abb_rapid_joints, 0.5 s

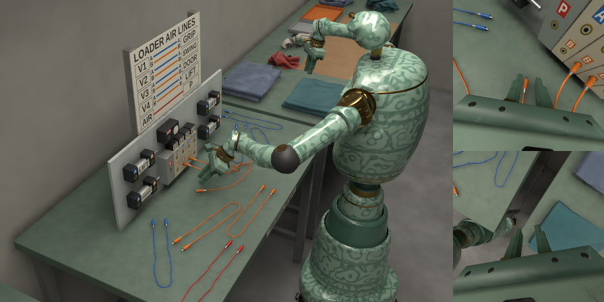R joints 67 77 -49 123 128 -112 35, 400 -336 225, 15 15 -98, 71 -71 0, 26. L joints 67 65 -83 101 53 -77 109, 545 445 69, 54 36 -76, 56 -83 1, 26. Torso joints 359. Base. Camera -201 1751 1234, 36 -74 -57, -89 -45 1
T_ROB_R: MoveAbsJ [66.6,76.8,-49.1,123.0,127.9,-111.8,35.4], vmax, fine, tool0;
T_ROB_R: g_MoveTo 25.6;
T_ROB_L: MoveAbsJ [67.2,65.4,-83.2,101.1,52.9,-76.8,109.2], vmax, fine, tool0;
T_ROB_L: g_MoveTo 25.6;
Set_torso [358.6];
Set_base [0.0,0.0,0.0];

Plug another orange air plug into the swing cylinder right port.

T_ROB_L: MoveAbsJ [62.5,61.8,-84.1,95.5,47.1,-72.0,111.0], vmax, fine, tool0;
Set_base [0.1,0.0,0.0];
